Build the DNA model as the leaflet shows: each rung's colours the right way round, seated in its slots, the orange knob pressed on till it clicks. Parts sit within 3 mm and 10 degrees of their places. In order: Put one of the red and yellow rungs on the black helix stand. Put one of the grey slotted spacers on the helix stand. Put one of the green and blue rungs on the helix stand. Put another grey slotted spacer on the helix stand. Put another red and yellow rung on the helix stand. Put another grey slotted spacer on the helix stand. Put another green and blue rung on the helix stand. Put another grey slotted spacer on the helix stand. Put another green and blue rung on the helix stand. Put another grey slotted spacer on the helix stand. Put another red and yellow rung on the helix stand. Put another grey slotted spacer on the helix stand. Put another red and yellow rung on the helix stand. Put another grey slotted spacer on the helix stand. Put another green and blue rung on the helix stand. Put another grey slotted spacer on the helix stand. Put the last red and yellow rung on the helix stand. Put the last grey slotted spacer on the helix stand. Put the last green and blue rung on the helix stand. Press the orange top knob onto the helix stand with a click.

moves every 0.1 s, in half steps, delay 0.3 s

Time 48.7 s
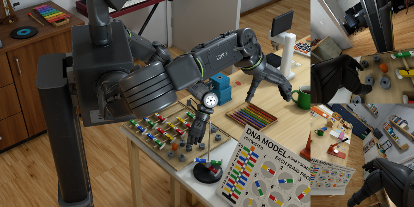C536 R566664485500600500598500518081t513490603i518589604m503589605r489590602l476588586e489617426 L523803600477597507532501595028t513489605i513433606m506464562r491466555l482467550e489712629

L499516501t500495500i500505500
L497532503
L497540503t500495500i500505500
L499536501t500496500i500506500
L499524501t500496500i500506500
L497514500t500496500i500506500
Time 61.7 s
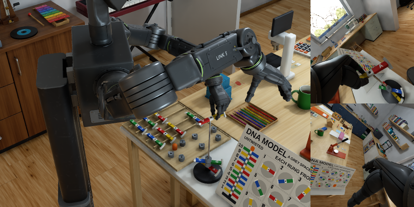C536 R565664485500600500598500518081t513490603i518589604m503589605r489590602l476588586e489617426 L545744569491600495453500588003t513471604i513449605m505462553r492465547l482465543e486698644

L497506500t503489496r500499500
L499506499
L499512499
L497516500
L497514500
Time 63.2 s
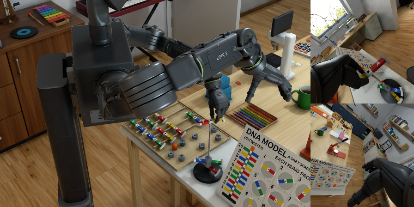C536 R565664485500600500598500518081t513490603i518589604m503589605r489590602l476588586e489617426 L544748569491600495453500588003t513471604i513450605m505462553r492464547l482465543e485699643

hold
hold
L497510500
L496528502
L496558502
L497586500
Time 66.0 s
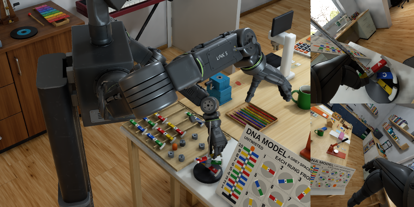C536 R565664485500600500598500518081t513490603i518589604m503589605r489590602l476588586e489617426 L544793569490599496461500592004t513472605i513448605m505462553r492464547l482465543e485717627

L497488500t500511500i500490500m500499503r500500503l500500502
L500468503t500513500i500487500m500500504r500501503l500501504
L502448513t499510500m500500505r500503504l500501502
L498444542m500500505r500502504l501502503
L487454578500502500500m500501504l501501503e476464557
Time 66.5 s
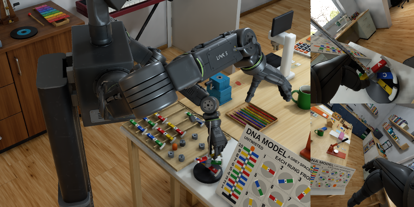C536 R565664485500600500598500518081t513490603i518589604m503589605r489590602l476588586e489617426 L544793569490599496461500592011t513477605i513444605m505462553r492464548l482465543e485717627

L452472606497514506500m500501503r500500502l501501503
L421488621495526511500m500501502r500500502
L400510623493538519500l500500501
L394532620494546524500
L402564609495548526500
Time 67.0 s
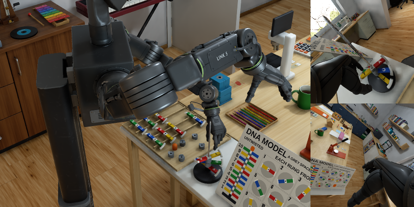C536 R566664485500600500598500518081t513490603i518589604m503589605r489590602l476588586e489617426 L542784579490599496463499593028t513489605i513433605m505463561r492467554l482467549e482711636

L415588593495548526500
L433592571496540521500
L449580548499530516500
L468552528500520511500
L482528513
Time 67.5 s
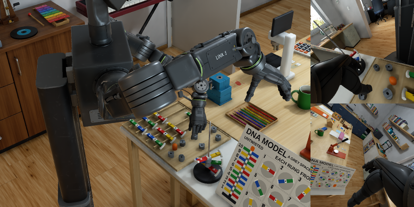C536 R565664485500600500598500518081t513490603i518589604m503589605r489590602l476588586e489617426 L523792602475597498491500600029t512489605i513433605m505463562r492467555l482467550e475710641

hold
L496502502
hold
hold
L499518501t500495500i499505500
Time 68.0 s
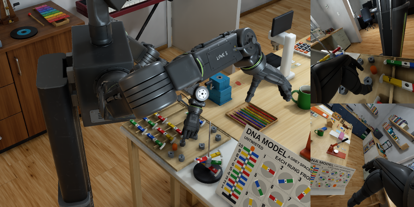C536 R565664485500600500598500518081t513490603i518589604m503589605r489590602l476588586e489617426 L517802609467595501505501600029t512489605i513433605m505463562r492467555l482467550e479715634

L499536501501502499500
L497544500t500495500i500505500
L497538500t500495500i500506500
L497524500t500495500
L497514500t500495500i500506500
Lt500495500i500506500
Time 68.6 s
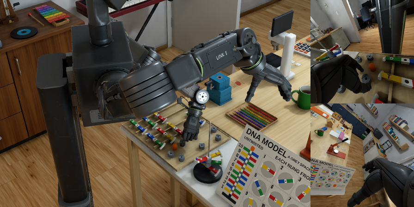C536 R565664485500600500598500518081t513490603i518589604m503589605r489590602l476588586e489617426 L517806609467594502506500600023t513485605i512437605m505463562r492467555l482467550e480717631

Lt500495500i500506500
Lt500498499i500502499
L497496500t500494498i501506498m500500499r500499500
L497476500500498500500t501489497i502511497m500500497r500500498l500500498
L500448497500494500500t501487497i502512497l501500498e477470553
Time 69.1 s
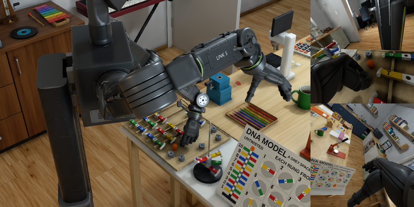C536 R565664485500600500598500518081t513490603i518589604m503589605r489590602l476588586e489617426 L516810609468595502506500600013t513479605i513444606m505463562r492467555l482467550e482719627

L508410483500480500500m500500497r500500497l501500498e464452576
L516382468500466500500m500500497l501500498e456442585
L524364451497456500500r500500498e455438579
L530356440497452500500m500500497r500500498l500500498
L532352434497450500500
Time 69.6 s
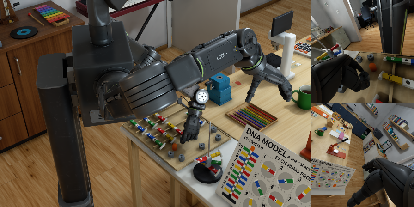C536 R566664485500600500598500518081t513490603i518589604m503589605r489590602l476588586e489617426 L517804608468595502503499600011t513478604i513445605m505463559r492467553l483467548e479715634

L535350431497448500500m500500498r500500498l500500498
L536350433497448500500m500500498r500500498
L536352433496448502500
L536354430496448502500
L539362424497448500500m500499499r500499499l500499499
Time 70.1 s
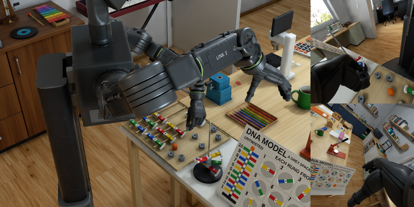C536 R565664485500600500598500518081t513490603i518589604m503589605r489590602l476588586e489617426 L523779598469595493475499597011t513478604i513445605m505463555r492467550l482467545e471703648

L547386410497450500500e537476499
L554416397497452500500
L553452401497460500500
L544480415497470500500r499499499l500499499
L528496447
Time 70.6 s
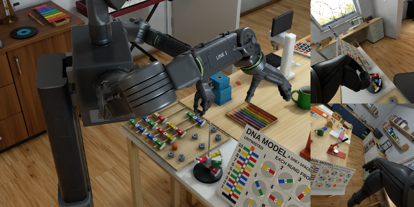C536 R565664485500600500598500518081t513490603i518589604m503589605r489590602l476588586e489617426 L532748582474595482440499580011t513478604i513445605m505462553r492466548l482466544e471695652

L513500471499492499500
hold
hold
Lr500499500
hold
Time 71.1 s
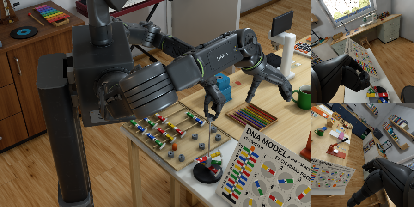C536 R566664485500600500598500518081t513490603i518589604m503589605r489590602l476588586e489617426 L540743567478594476426499567012t513478604i513445605m505462553r491465547l482465543e481697647

L499502501
L497504503501500496500
L496506504
L494508503
L496512502
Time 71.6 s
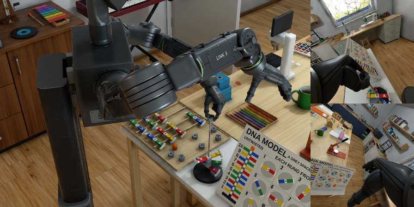C536 R566664485500600500598500518081t513490603i518589604m503589605r489590602l476588586e489617426 L541743567478595476425500566012t513478604i513445605m505462553r491464547l482465543e481697647

L497518500
L497526500
L497532500
L497548500
L497570500
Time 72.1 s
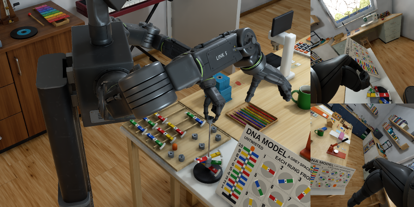C536 R565664485500600500598500518081t513490603i518589604m503589605r489590602l476588586e489617426 L540746567480595476425501566012t513478604i513445605m505462553r491464547l482465543e480698647

L499594501
L499612501
L499620501t502488497
L499624501
L497620503
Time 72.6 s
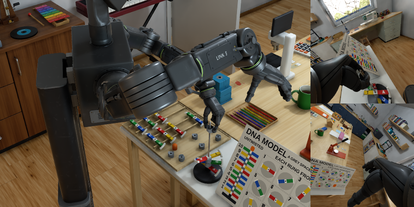C536 R565664485500600500598500518081t513490603i518589604m503589605r489590602l476588586e489617426 L540757567480595476425501566012t513478604i513445605m505462553r491464547l482465543e479703645

L497614503
L497596503501500499500e505532463
L496570502
L497544500501504499500
L497522500501510499500
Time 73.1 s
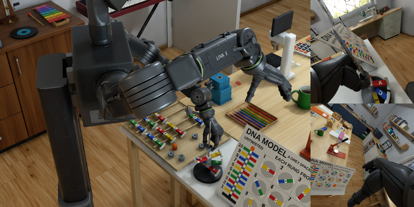C536 R565664485500600500598500518081t513490603i518589604m503589605r489590602l476588586e489617426 L540783567479595476425501567012t514478605i513445605m505462553r491464547l482465543e479712637

L499508501501514499500
hold
hold
hold
hold
